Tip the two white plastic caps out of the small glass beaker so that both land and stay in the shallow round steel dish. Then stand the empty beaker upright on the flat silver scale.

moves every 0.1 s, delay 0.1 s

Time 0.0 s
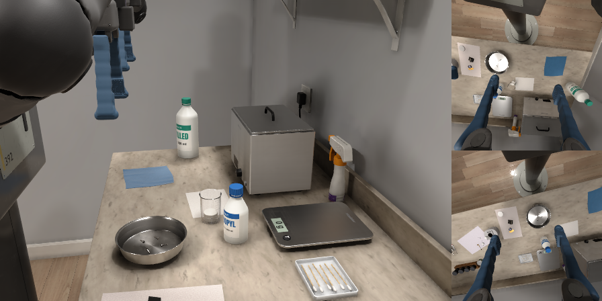C520 R451542418500600500490500599124e458506340 L442535481499600500489500599124e430505556

hold
L501501500
L502502500499499500500e498499502
L504503500498498501500
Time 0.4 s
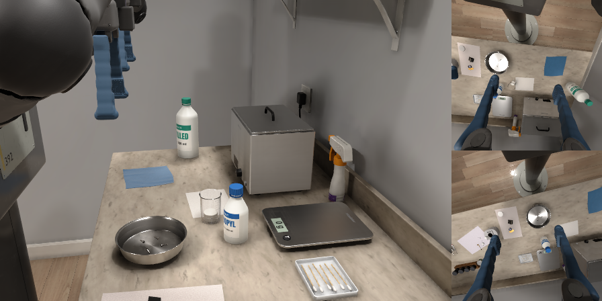C520 R451542418500600500490500599124e458506340 L442535481499600500489500599124e430505556

L506504501497496502500
L509507501496494502500
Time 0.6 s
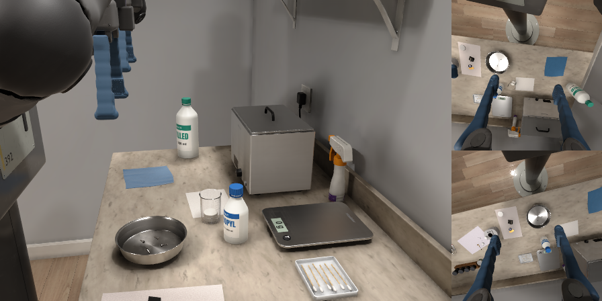C520 R451542418500600500490500599124e458506340 L443535481499600499487501599124e430505556

L511509502495493503497
L513512503494491503500
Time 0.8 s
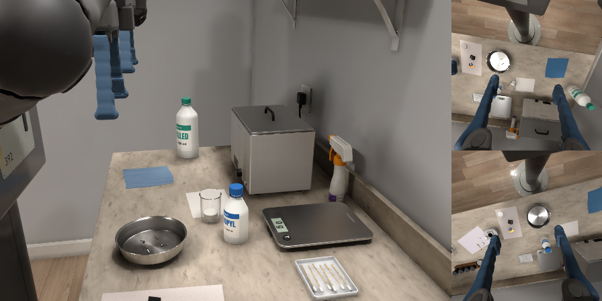C520 R451542418500600500490500599124e458506340 L445537481497600496483504598121e430508558

L516515503492489504500
L518518502491487504500
